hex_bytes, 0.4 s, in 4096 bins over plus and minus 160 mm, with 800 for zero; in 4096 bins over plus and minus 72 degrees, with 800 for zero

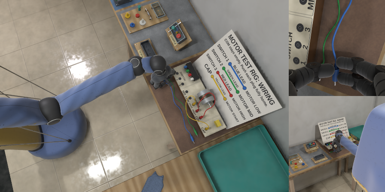R 109 1046 406, 20 98 8, -83 21 -52, 3, tips 0 -16 159, 15 7 161, -15 12 160. Base. Camera 1081, 0 96 29, 100 0 0

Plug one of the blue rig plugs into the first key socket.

786A0C67395C8805CBFFD80080D7FA8007F67F48007ED7F6800800800
